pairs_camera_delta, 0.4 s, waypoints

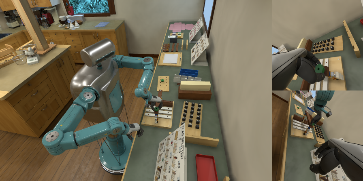R -8 279 957, 10 77 63, 86 -38 33, 33, tips 15 23 124, 22 70 125, 4 71 125. L 151 135 1162, 8 77 64, -91 31 -26, 27, tips 15 -26 124, 21 -69 125, 4 -69 125. Base. Camera 1893, -9 -77 -63

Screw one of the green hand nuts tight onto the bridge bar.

R: position x=+0 y=+0 z=+0 grip=-1 thumb thumb_x=+0 thumb_y=+0 thumb_z=+0 index index_x=+0 index_y=-1 index_z=+1 middle middle_x=+0 middle_y=+0 middle_z=+0 | L: position x=+0 y=-1 z=-1 rotation rx=+2.9 ry=+27.8 rz=+23.0 grip=-15 thumb thumb_x=+3 thumb_y=-20 thumb_z=-5 index index_x=+0 index_y=+13 index_z=-3 middle middle_x=+0 middle_y=+6 middle_z=-2 | base forward=+0 left=+0 turn_left=+0.0
